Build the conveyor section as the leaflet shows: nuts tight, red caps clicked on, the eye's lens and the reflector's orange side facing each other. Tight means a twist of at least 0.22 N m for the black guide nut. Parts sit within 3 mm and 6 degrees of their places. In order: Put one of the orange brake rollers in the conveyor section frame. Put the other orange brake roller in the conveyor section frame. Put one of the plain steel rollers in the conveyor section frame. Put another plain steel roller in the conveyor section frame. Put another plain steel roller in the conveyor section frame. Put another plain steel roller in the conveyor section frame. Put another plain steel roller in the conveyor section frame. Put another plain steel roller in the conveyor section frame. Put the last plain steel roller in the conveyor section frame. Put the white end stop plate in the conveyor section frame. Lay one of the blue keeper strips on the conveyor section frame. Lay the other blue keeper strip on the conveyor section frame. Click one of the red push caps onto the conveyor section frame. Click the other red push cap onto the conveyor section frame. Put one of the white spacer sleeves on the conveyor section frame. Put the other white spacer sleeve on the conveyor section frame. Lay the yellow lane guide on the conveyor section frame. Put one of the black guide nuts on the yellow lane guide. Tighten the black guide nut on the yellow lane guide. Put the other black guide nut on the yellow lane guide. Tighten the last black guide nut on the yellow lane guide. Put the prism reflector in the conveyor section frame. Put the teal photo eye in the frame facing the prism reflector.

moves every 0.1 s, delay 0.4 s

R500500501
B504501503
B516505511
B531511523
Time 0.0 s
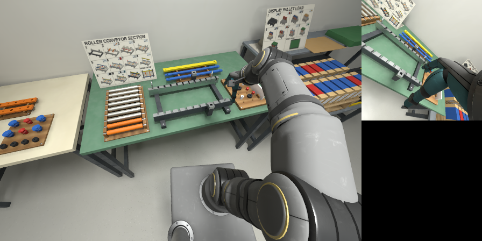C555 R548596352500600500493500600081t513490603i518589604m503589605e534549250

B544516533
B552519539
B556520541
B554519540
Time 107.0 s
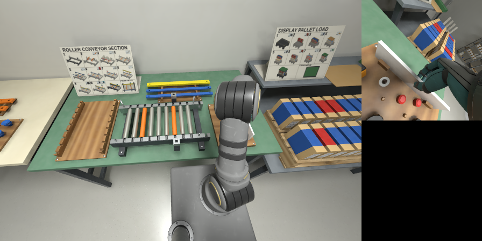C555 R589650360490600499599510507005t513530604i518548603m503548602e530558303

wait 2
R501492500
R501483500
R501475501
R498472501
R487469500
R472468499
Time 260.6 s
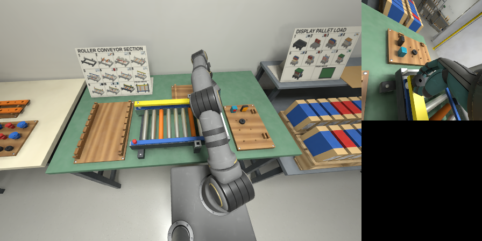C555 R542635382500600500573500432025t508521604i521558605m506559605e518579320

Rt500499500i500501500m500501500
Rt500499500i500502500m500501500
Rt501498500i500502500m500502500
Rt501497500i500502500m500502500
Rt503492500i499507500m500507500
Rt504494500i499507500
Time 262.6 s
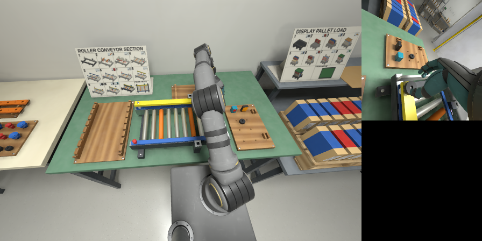C555 R546627380500600500577500436041t512512605i520566605m505566605e519575318

R562540468500467499500
R558542470500469499500
R548540475501474500500
R535535482501481500500
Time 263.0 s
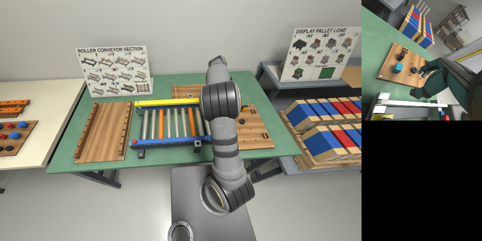C555 R563631372500600500593501462041t513512605i520566605m505566605e522562306

R522525489501488500500
hold
hold
hold
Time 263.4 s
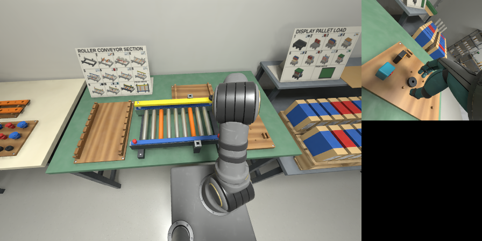C555 R583646361500600500600500500041t513512605i520566605m505566605e528556300

hold
R502507500
R503513499499501500500
R503518499
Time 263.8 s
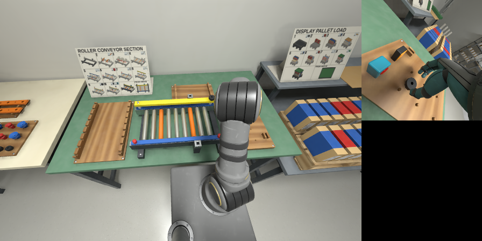C555 R587651359500600501600500508041t513512605i520566605m505566605e529557301

R502519500
R501518500
R501516500
R500511500
hold
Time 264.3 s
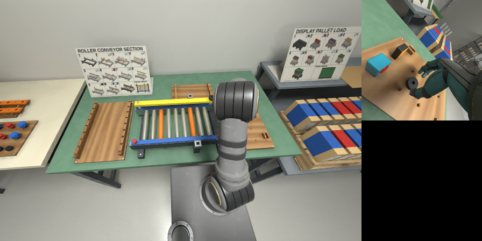C555 R588654359500600500600500507041t513512605i520566605m505566605e529558303

hold
hold
hold
Rt500505500i500495500m500495500
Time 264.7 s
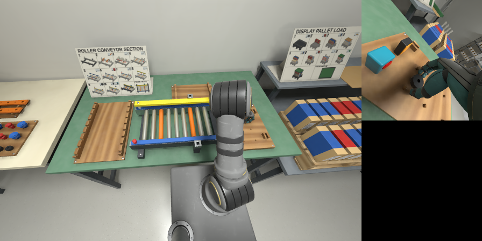C555 R588660359500600500600500507041t513512605i520566605m505566605e528561307

hold
Ri500495500m500495500
Rt500505500i500495500m500495500
Rt500505500i500495500m500495500
Rt500505500m500495500
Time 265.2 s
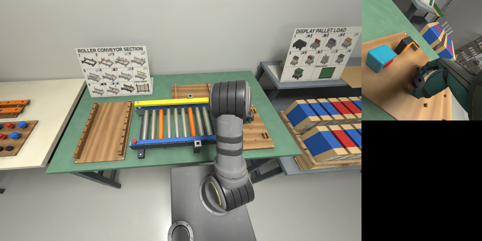C555 R588660359500600500600500507037t513514605i520564605m505564605e528561307

R501495501t500504499i500499500m500499499
R500486501t501510497i499497499m500496498
R498474502500495500500t501516495i499494498m500494497
R493463502500488500500t501517495i499492498m500492497
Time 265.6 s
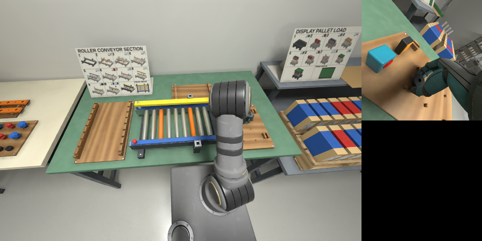C555 R588660359500600500600500507029t513518605i520559605m505558606e528561307

R488459504500479500500t501516496i499491498
R483461506500472500500
R479468507500466500500
R478474508500464500500
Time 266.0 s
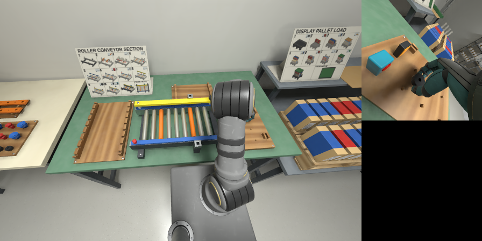C555 R588655359500600500600500509027t513520604i520560605m505558605e528559305

R477478508500463500500
R477481508500463500500
R478484508500463500500
R478486508500463500500
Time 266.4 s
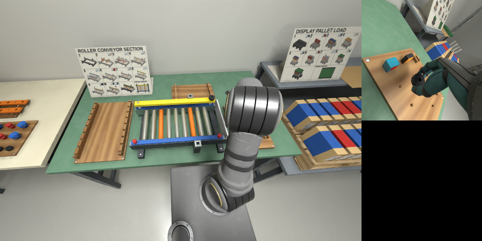C555 R583644361500600500594500535026t513520604i520559605m505558605e531552292

R478487508500463500500
R478488507500463500500
R478489508500463501500
R478490508500463501500
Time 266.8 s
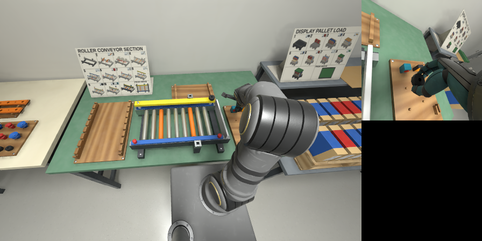C555 R574637364500600500567500575026t513520604i520559605m505558605e536548281

R477490509501462501500
R477491509501462500500
R477491509501462500500
R477493508500462500500
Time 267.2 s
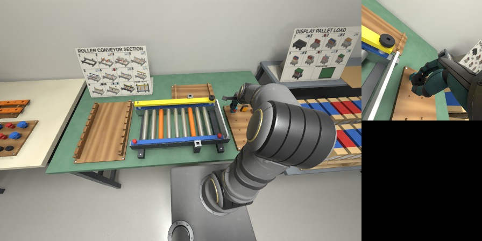C555 R568634366500600499536501593026t513520604i520559605m505558605e538548277

R477493508500462501500
R477494508500463501500
R477494508500463501500
R478495508500463500500
